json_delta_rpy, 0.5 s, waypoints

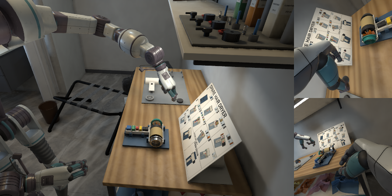R 383 3 67, 8 86 -50, 97 5 25, 6, tips 22 45 153, 30 71 155, 6 71 154. L 610 542 149, 15 32 -94, -78 62 9, 37, tips 23 -18 143, 23 -97 144, 9 -54 92. Base. Camera 817 -338 728, -31 77 -56, 92 38 2

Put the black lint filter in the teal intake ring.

{"right": {"position": {"x": 0.0, "y": 0.1, "z": -0.2}, "rotation": {"roll": 0.0, "pitch": -0.1, "yaw": 0.1}, "thumb": {"thumb_x": 0.0, "thumb_y": 0.6, "thumb_z": -0.6}, "index": {"index_x": 0.0, "index_y": 0.3, "index_z": 0.1}, "middle": {"middle_x": 0.0, "middle_y": 0.3, "middle_z": 0.3}}, "left": {"position": {"x": 31.6, "y": 172.4, "z": -35.6}, "rotation": {"roll": 8.0, "pitch": -12.5, "yaw": 25.9}, "grip": 0.29, "thumb": {"thumb_x": -0.3, "thumb_y": -2.2, "thumb_z": -4.1}, "index": {"index_x": -0.1, "index_y": 1.2, "index_z": -2.8}, "middle": {"middle_x": 0.0, "middle_y": 0.1, "middle_z": -0.6}}}
